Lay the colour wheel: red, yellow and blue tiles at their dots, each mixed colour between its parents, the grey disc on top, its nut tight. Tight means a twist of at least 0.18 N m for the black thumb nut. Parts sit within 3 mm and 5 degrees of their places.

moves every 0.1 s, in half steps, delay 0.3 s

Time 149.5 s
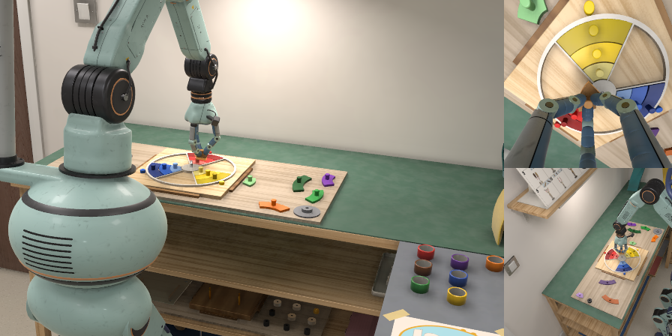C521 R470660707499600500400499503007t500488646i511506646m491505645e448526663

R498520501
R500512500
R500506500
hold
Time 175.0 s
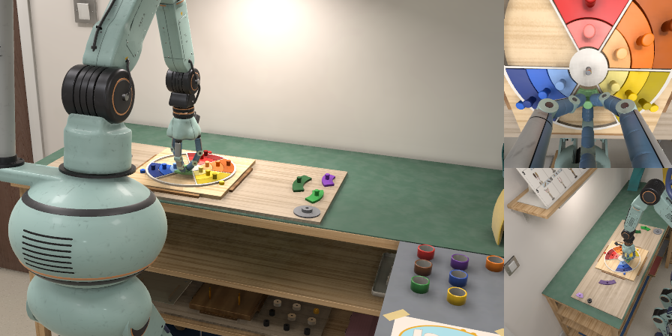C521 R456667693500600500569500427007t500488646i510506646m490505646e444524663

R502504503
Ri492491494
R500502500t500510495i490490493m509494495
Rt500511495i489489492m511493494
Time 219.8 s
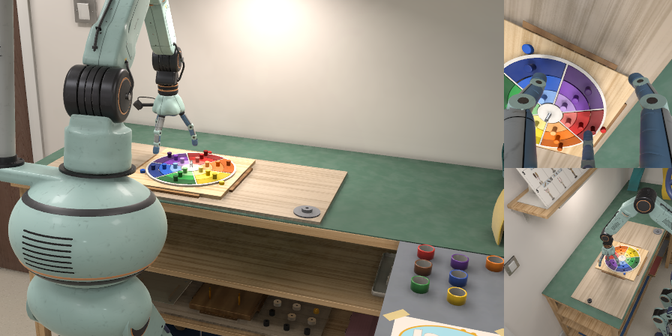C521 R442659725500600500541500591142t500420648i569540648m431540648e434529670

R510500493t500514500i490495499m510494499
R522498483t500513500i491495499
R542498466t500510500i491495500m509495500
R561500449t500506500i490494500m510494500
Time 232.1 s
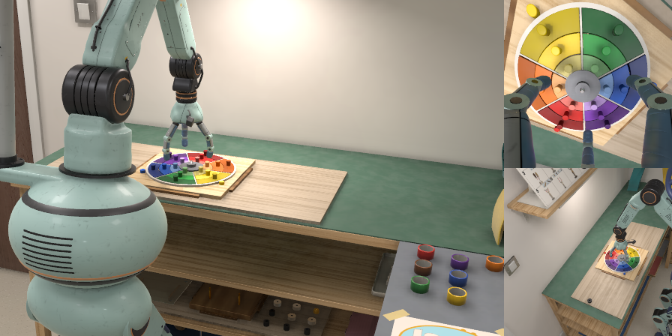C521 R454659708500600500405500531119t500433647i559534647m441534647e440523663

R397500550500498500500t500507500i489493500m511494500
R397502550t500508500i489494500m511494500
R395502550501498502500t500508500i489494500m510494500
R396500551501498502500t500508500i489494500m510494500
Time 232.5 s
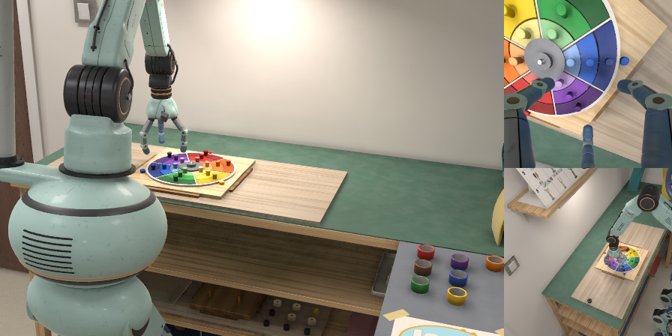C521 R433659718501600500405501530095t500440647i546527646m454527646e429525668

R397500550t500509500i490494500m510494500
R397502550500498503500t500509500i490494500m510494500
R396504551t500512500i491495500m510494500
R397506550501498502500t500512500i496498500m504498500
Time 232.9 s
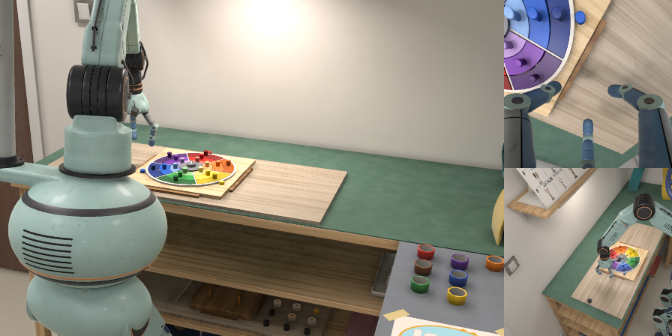C521 R410659729501600500404501529069t500450647i533519646m466520647e418531673

R396510548t500512500i497498500m504498500
R399512546501498502500t500506500i499499500m501499500
R407514543t500502499i493496498m507496498
R421516538500498500500t500505500i499499500m501499500
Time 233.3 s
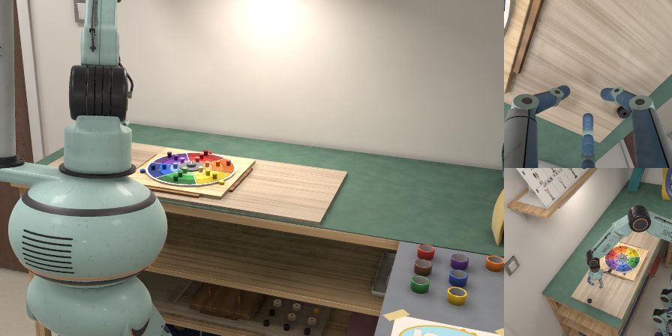C521 R387660741500600499404501528048t500465647i526515646m474515647e406540678

R445518527t500503499i498499499m502499499
R468518517t500506498i495497498m505497498
R486514508t500501500i500500501m501500500
R494508502t500503500i497498500m503498500
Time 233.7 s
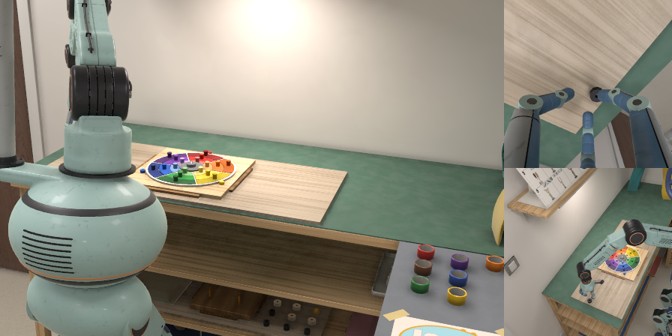C521 R370664749501600499404501526039t500470646i523513646m477513646e396553682

Rt500500502i504502502m496502502
Rt500500501m496502501
hold
Ri502501500
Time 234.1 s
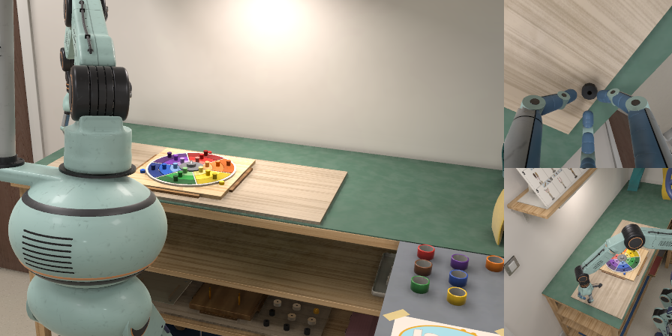C521 R368666750500600499404501526033t500473646i521512646m479512646e395555683

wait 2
R499504496
R498508491
R498512494
R499516498
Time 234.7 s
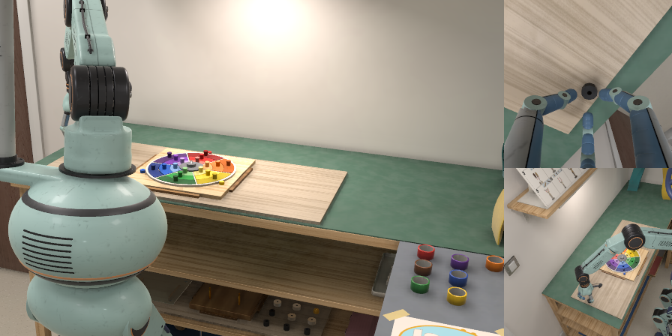C521 R368666750500600499404500526040t500472647i524514646m476514646e395555683

R500522500
R501524502
R500520500
R500514500
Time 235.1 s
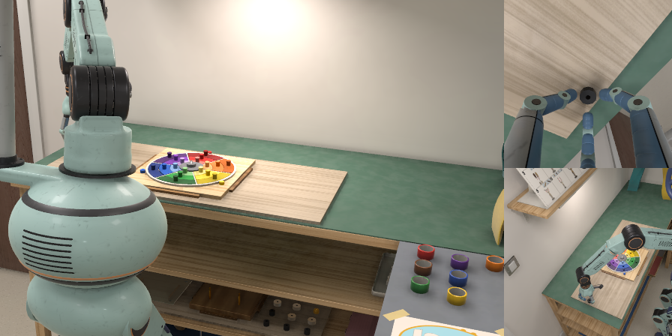C521 R368670749500600499404501526040t500472647i524514646m476514646e394557684

hold
R500502500
hold
hold
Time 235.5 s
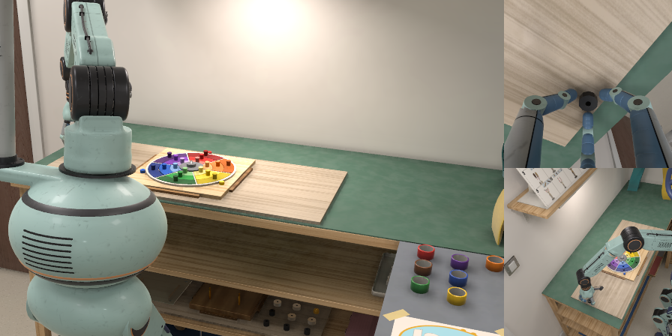C521 R368673749500600499404501526040t500472647i524514646m476514646e394559684

Rt500505500i496498500m504498500
R500502500
Rt500505500i496498500
Rt500505500i496498500m504498500
R500504497500500500500t500505500i496498500m504498500
Rt500505500i496498500m504498500
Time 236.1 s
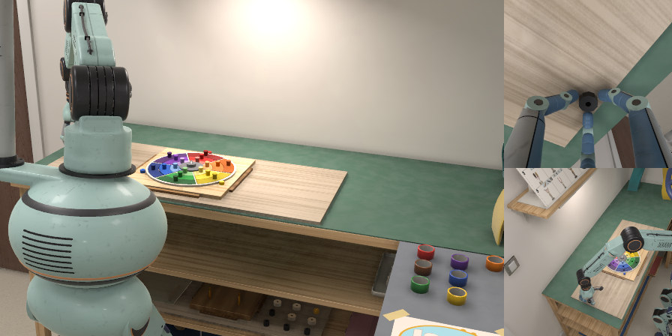C521 R368673749500600500404500526033t500477647i521512646m478513646e394559684

Rt500500499i500499500m505497500
R500502500t500499500i501499500m505497500
R500490500t500504499i497497499m503498499
R502476499500498500500t500508498i491495497m506497497
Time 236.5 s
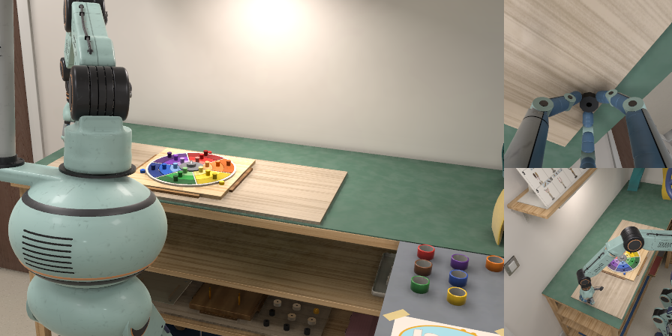C521 R368673749500600500404500526026t500481647i518512647m480511647e394559684

R511460494500494500500t500510496i488494495m508496495
R524454489500490500500t500507497i491495496m506496497
R549456478500482500500t500507497i491494496
R571462468500474500500m507496497
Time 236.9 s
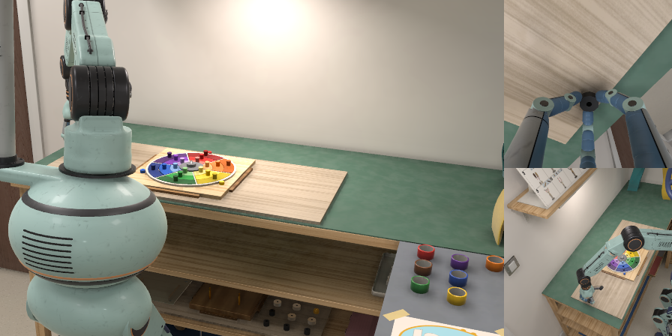C521 R368668748500600500403500524024t500482647i518511647m482510646e395554683

R588478461500468500500i491493495
R599492455499464498500t500508497i490492495m509496496
R602500453497462500500t500509496i489492494m510495495
R604500452497460500500
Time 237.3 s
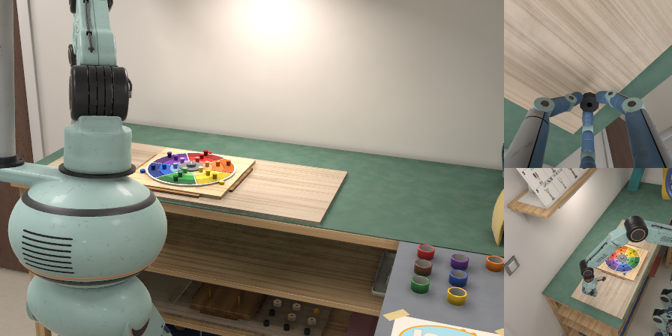C521 R383660742500600501400500506024t500482647i518511647m482510646e404541678

R607498452499460498500i488492494
R605498453499460498500i489492494
R603500454499460498500
R603502454499462498500
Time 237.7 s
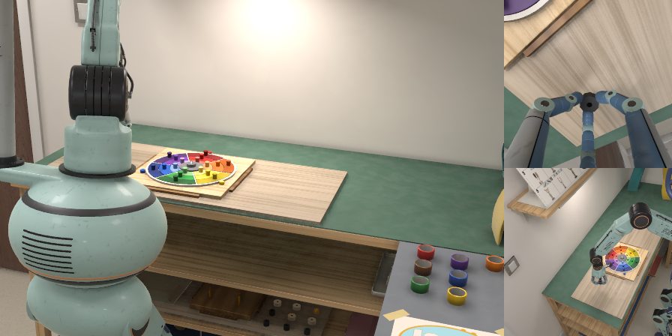C521 R406660731500600500403500476023t500482647i518511647m482510646e416532674

R605500453500462500500
R608498451500460500500
R605500450499460498500
R601500454499462498500
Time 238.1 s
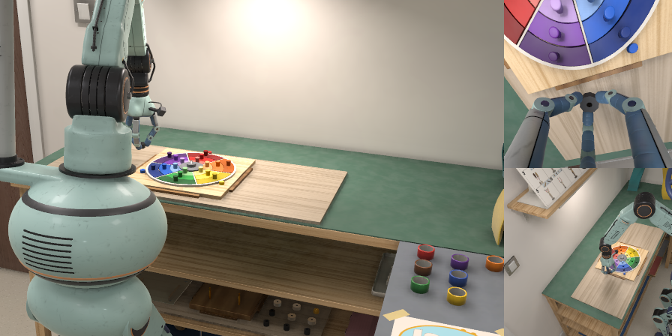C521 R426660722500600500412500452023t500482647i518511647m482510646e428527669

R591500458499466498500
R581500461499468498500
R555500473500478497500
R531500484500488497500
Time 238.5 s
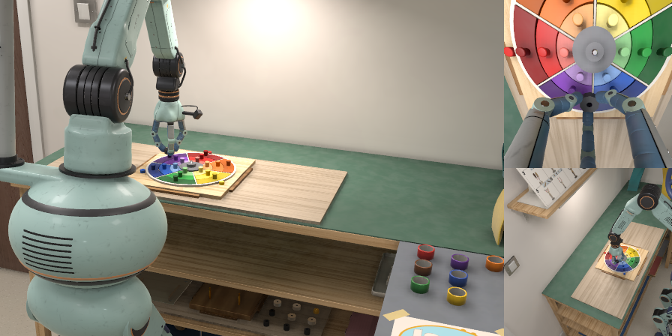C521 R451660709499600500432499426023t500482647i518511647m482510646e439524664

R515504494500494500500
R506510498
R500508500499500498500
R498504501
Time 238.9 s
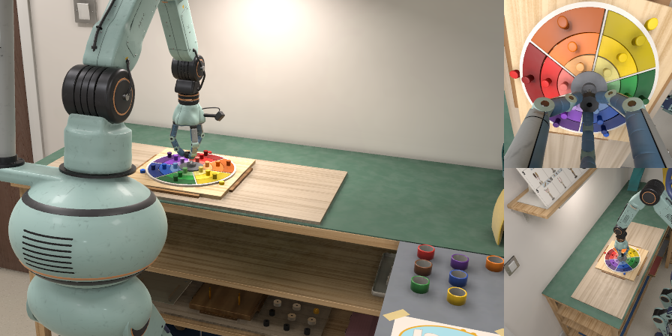C521 R459660705500600500441500419023t500482647i518511647m482510646e444523662

hold
hold
hold
R501504502
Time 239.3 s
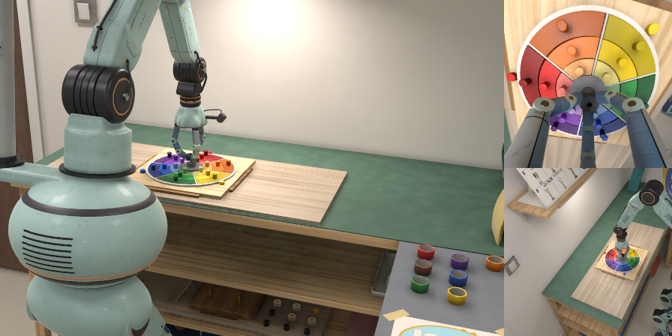C521 R460661705500600500441500419023t500482647i518511647m482510646e444524663

R500506503
R500506503t501509496i488492494m509496496
R500506500
R500506497
R499506498
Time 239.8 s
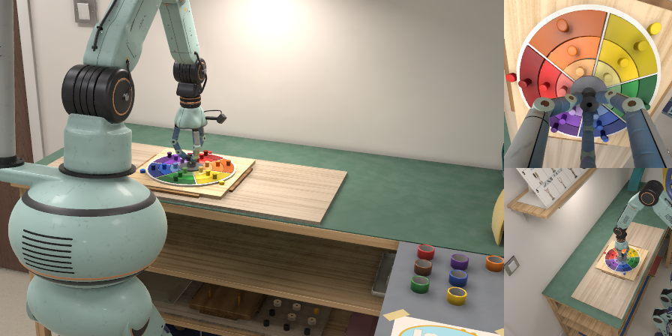C521 R460662706500600500441500419023t500482647i518511647m482510646e444525664

R500506500
hold
hold
R500502500501518502500t501510496i486491493m510495496
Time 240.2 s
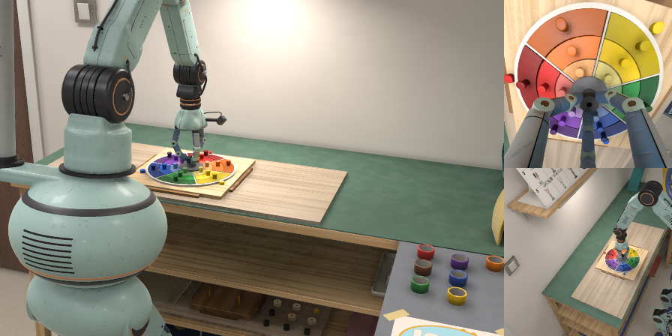C521 R460663706501600500441500419023t500482646i518511646m482510646e444526665

R500502500501542502500t501511495i485491492m511494495
R500502500500572500500t501511495
R500504497500598500500t501511495
R500504497500610500500t501511495
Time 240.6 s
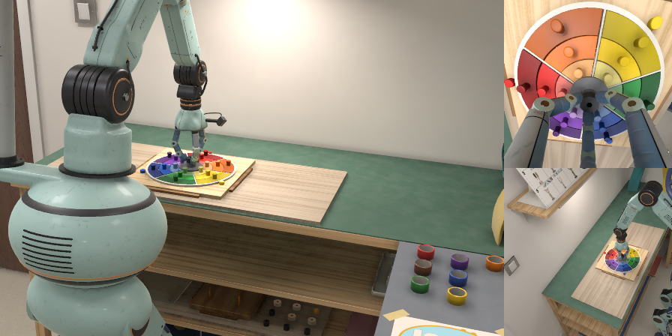C521 R460663705500600500430500429023t500483646i518511646m483510646e444526665

R500502497500610500500t501511495
R499502498500610500500
R499504498500608500500
R499504498500612500500
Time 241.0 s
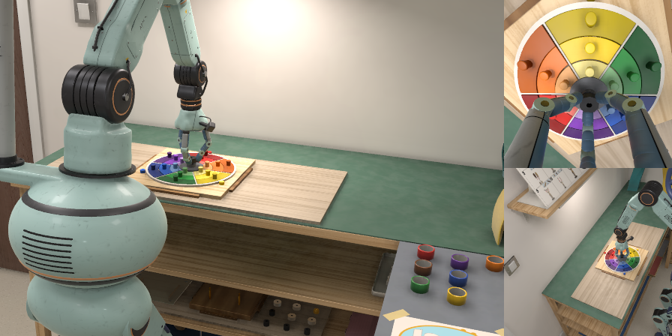C521 R460664705500600500400500500023t500483646i517511646m482510646e444526664

R499502498500612500500
R499502498500612500500
R499502498501612502500
R499502498501612502500
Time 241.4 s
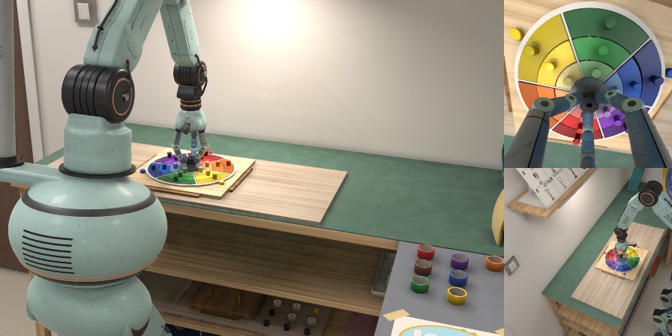C521 R460664704501600500440501580023t500483646i517511646m482510646e444525664

R499502498500612500500
R497502500500610500500
R498504501500612500500
R498504501500610500500
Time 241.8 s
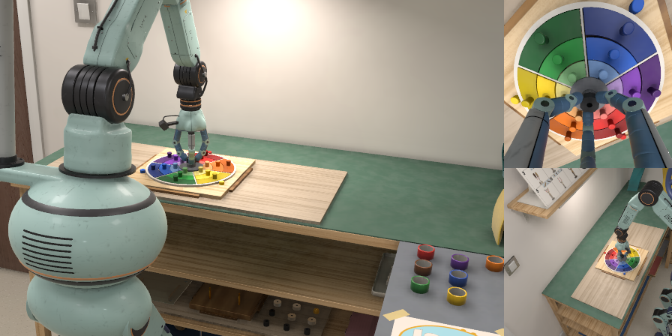C521 R460664704500600500509500600023t500483646i518511646m483510646e444525664

R498502501500610500500
R498504501500610500500
R498504501500608500500
R498502501500612500500
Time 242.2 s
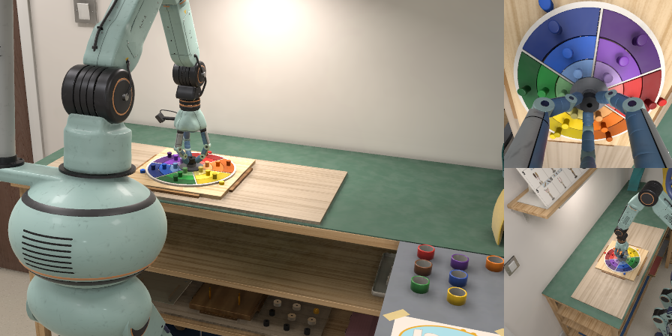C521 R459664704500600500581500559023t500483646i518511646m483510646e444525664

R498502501500610500500
R500504503500612500500
R501504502500610500500
R501502502500612500500
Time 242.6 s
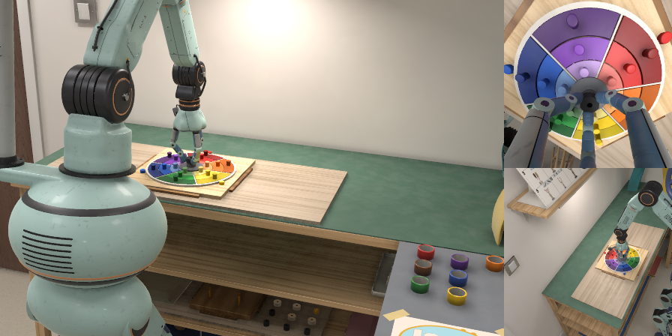C521 R459664705500600500598500480023t500483646i518511646m483510646e444525665

R501504502500612500500
R500504500500610500500
R500502500500608500500
R500502500500582500500
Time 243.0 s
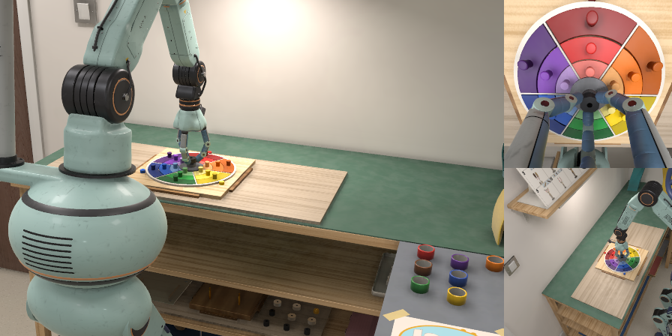C521 R459664705500600500552500414023t500483646i518511646m483510646e444526665

R500502500500554500500
R500502500500530500500
Rt501511495m510495496
Rt501511495
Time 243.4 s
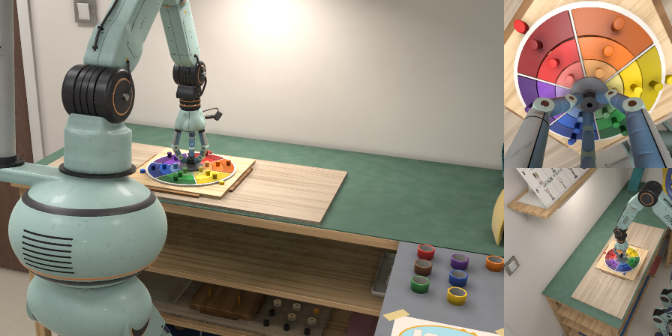C521 R459664706500600500491500400023t500483646i518511646m483510646e444526665

Rt501511495
Rt501508497i488493495m507496497
R499504498t500503499i496498498m503498499
Rt500499500i501500500m499500500
Rt500497500i503501500m497502500
R500504500498498501500t500495500i504502500m496503500
R500504500498480501500t500493500i504503500m495503500
R500500500500458500500i502501500m498501500
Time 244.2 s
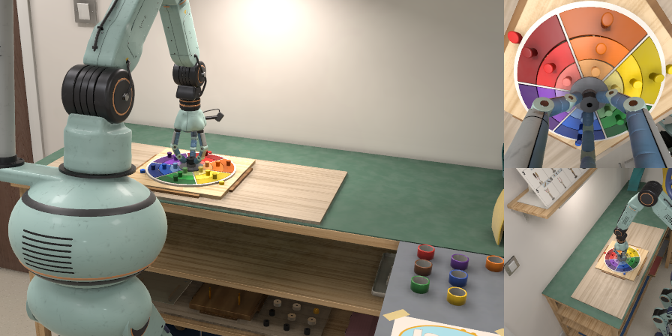C521 R459664705500600500487500401027t500481647i520512646m481511646e444526665

R500500500500428500500
R500500500500404500500
R500500500500392500500
R500500500500390500500
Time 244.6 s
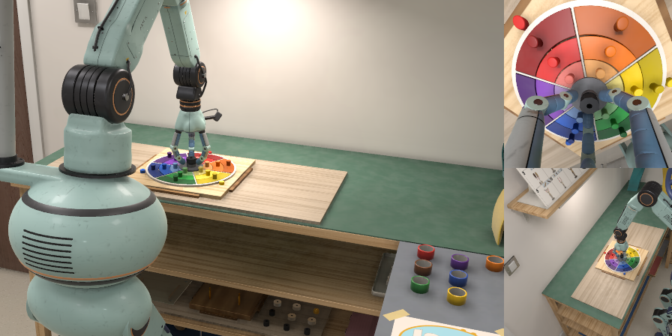C521 R459665705500600500529500404036t500474647i523513646m478513646e444526665

R500500500500390500500m500500501
R500500500500390500500
R500500500500392500500
R500500500500388500500
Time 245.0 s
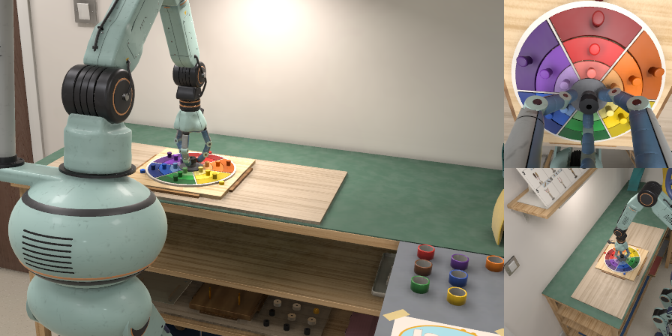C521 R459665705500600500586500449036t500474647i523513646m478513646e444526665

R500500497500388500500
R500500497498390501500
R500500500498388501500
R500500500500390500500
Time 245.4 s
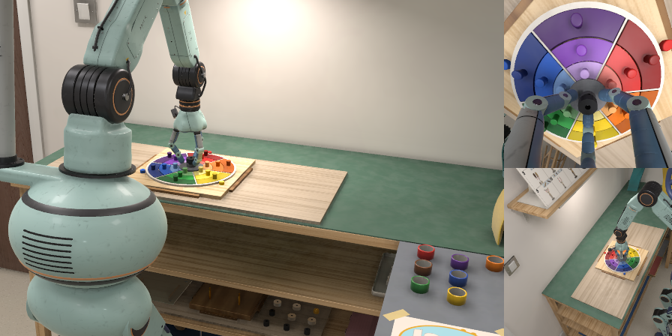C521 R459665705501600500596499529036t500474647i523513646m478513647e444526665

R500500500500390500500
R500500500500388500500
R500502500500390500500
R500500500500390500500
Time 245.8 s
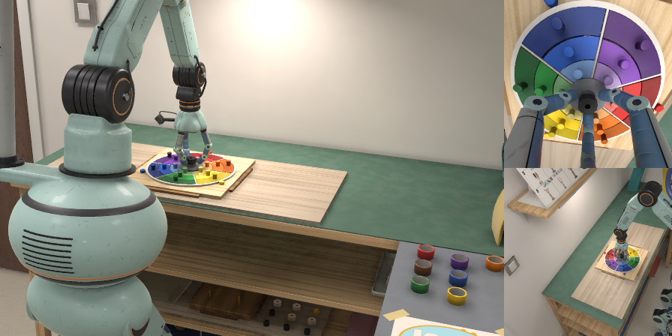C521 R459664705500600500541500591036t500474647i523513646m478513647e444526665

R500500500498388501500
R500500500500388500500
R500502500500388500500
R502500499500388500500
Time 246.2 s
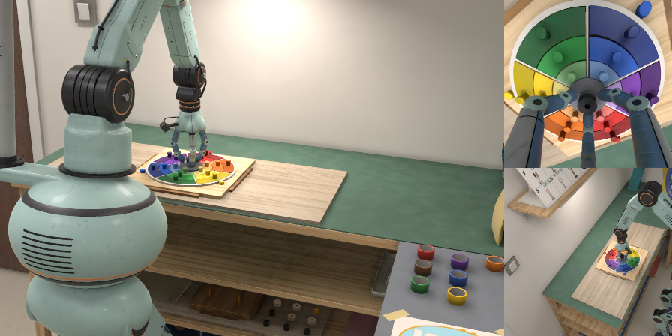C521 R459665705500600500450500587036t500474647i523513646m478513647e444526665

R502500499500390500500
R500500500500390500500
R500500500500388500500
R500500500500388500500
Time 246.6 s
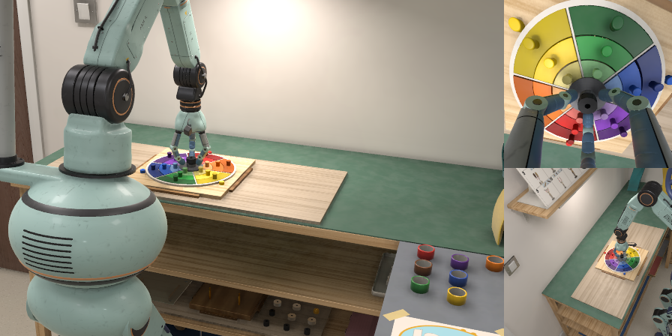C521 R460665705500600500405500530036t500474647i523513646m478513647e445526665

R499500498500390500500
R499500498502396499500
R500500500502416499500
R500500500500444500500
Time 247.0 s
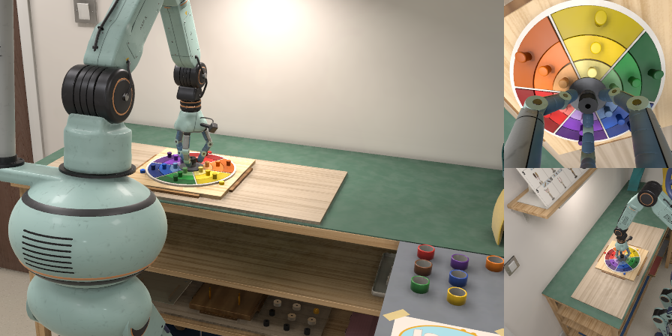C521 R460665705500600500414499449036t500474647i523513646m478513647e445526665

R500500500500470500500
hold
hold
R500502500t500505500i496498500m505497500
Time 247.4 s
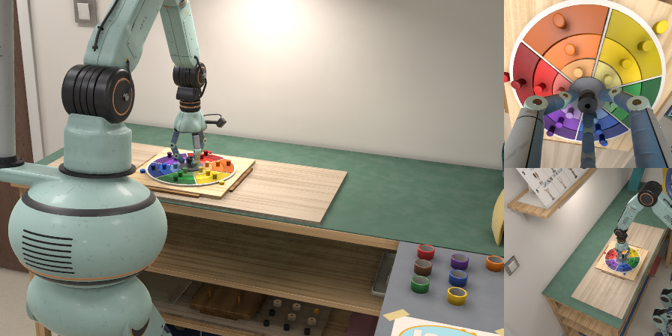C521 R459665705500600500446500416036t500474647i523513646m478513647e444526665

hold
R503502500t500505500i496498500m505497499
Rt500505500i496498500m505497499
R500500500t500503500i496498500m501499500
R500500500500504500500t500499500i498499500
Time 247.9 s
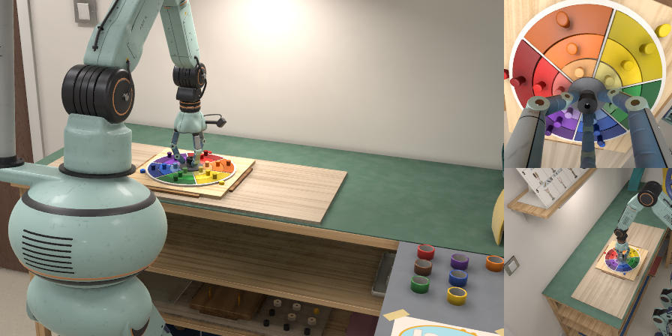C521 R460665705500600500446500416028t500478647i520512646m482511647e445526665

R500500500500520500500t500505498i495497498m506496497
R500500500500542500500t500509496i491495495m511493494
R500500500500572500500
R500500500500598500500
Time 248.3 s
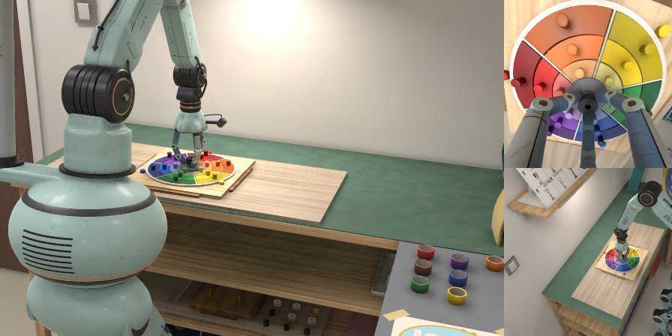C521 R460665705500600500443500418026t500479647i518511647m482511647e445526665

R500500500500608500500t500509497i491495496m510492495
R500500500500612500500t500510496i489494495m511491494
R500500500500610500500t500511495i488494494m512490493
R500500500500610500500i487493494m513489493
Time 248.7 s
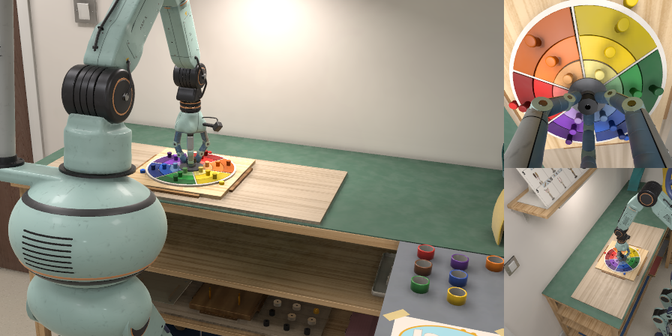C521 R460665705500600500403500474024t500480647i518510646m484511646e444526665

R500500500498614501500
R500498500500612500500
R499500498500610500500
R499500498500610500500
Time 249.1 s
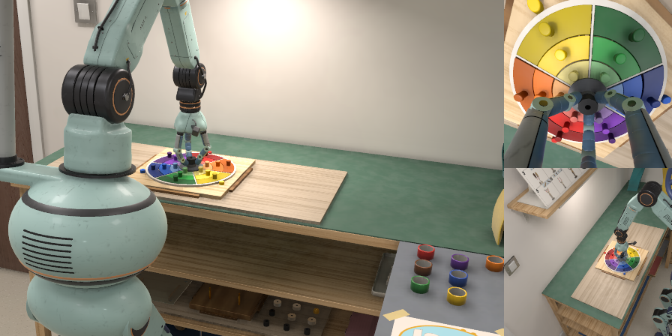C521 R460665705500600500417500556023t500481646i517510646m484511646e445527665

R502500499500610500500
R500500500500610500500
R500500500500612500500
R500500497500610500500
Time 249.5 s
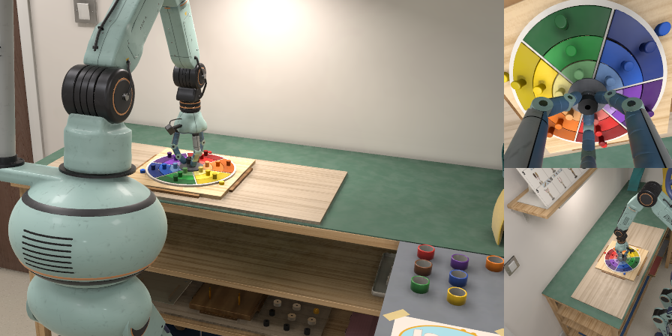C521 R460665705500600500487500599023t500481646i517510646m484511647e444527665

R500500497500610500500m512488492
R499500498500612500500
R499500498500610500500
R499500498500612500500
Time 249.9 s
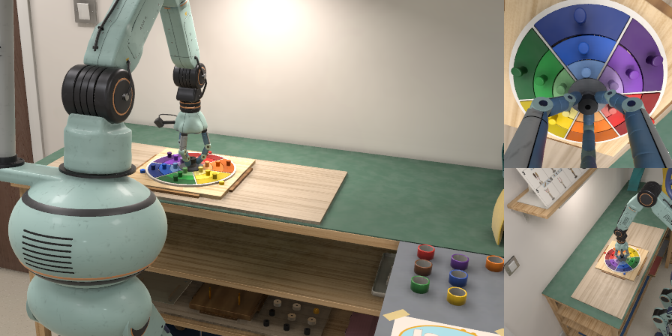C521 R460665705500600500557500582023t500481646i517510646m484511646e445527665

R499500498500612500500
R499500498502612499500
R499500498502612499500
R499500498500612500500
